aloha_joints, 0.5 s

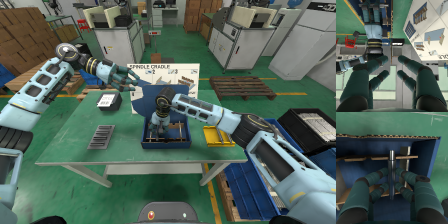R joints 69 12 -76 84 -107 86 157, 466 54 54, -1 21 -98, -1 98 21, 10, tips 19 -13 130, 19 13 131, -19 13 131, -19 -13 131. L joints 70 48 -50 80 -54 81 32, 540 142 290, 1 -88 -47, 100 1 -1, 19, tips 19 20 131, 19 -16 131, -19 -15 131, -19 19 131. Torso joints 651. Base. Head 0 47. Camera 135 1 550, 68 0 -73, 0 -100 0
[1.227, 0.844, -0.867, 1.404, -0.936, 1.405, 0.550, 0.17, 0.019, 0.020, 0.131, 0.019, -0.016, 0.131, -0.019, -0.015, 0.131, -0.019, 0.019, 0.131, 1.199, 0.202, -1.324, 1.459, -1.865, 1.497, 2.745, 0.09, 0.019, -0.013, 0.130, 0.019, 0.013, 0.131, -0.019, 0.013, 0.131, -0.019, -0.013, 0.131, 0.651, 0.000, 0.000, 0.000, -0.002, 0.819]

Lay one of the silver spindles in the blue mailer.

[1.227, 0.844, -0.867, 1.404, -0.936, 1.405, 0.550, 0.17, 0.019, 0.020, 0.131, 0.019, -0.016, 0.131, -0.019, -0.015, 0.131, -0.019, 0.019, 0.130, 1.181, 0.203, -1.338, 1.450, -1.882, 1.474, 2.737, 0.00, 0.019, 0.000, 0.125, 0.019, -0.005, 0.122, -0.019, -0.007, 0.122, -0.019, 0.005, 0.122, 0.651, 0.000, 0.000, 0.000, -0.002, 0.819]
